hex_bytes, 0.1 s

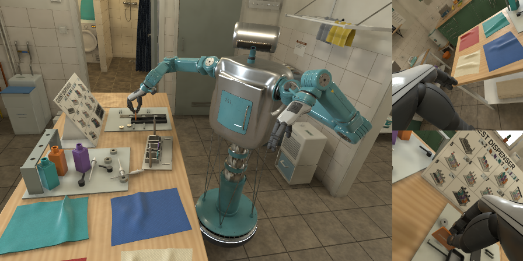R -298 617 1254, 0 100 0, -99 0 -14, 0, tips 15 39 124, 20 52 126, 4 52 125. L 317 408 690, 0 100 0, 71 0 70, 96, tips 15 12 123, 21 -106 124, 4 -106 125. Base. Camera 740, 4 49 87, 100 -8 0

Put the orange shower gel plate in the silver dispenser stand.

9287DF807800800800FFF800800800800800800800800800800800800800800800000800800800800800800800800800800800800
